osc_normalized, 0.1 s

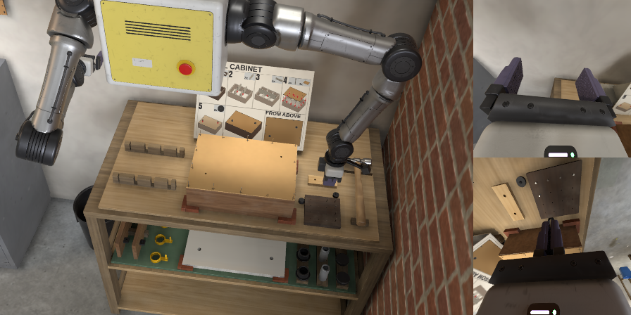R 21 -512 166, 0 0 -100, -100 0 0, 2. L 249 342 392, 97 5 -22, 3 -100 -8, 94. Base. Camera -1106 -267 1416, 69 4 -73, 11 -99 5

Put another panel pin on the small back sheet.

[-0.027, 0.090, 0.053, 0.000, 0.000, 0.000, 1.00, 0.000, 0.000, 0.000, 0.000, 0.000, 0.000, -1.00, 0.000, 0.000, 0.000]
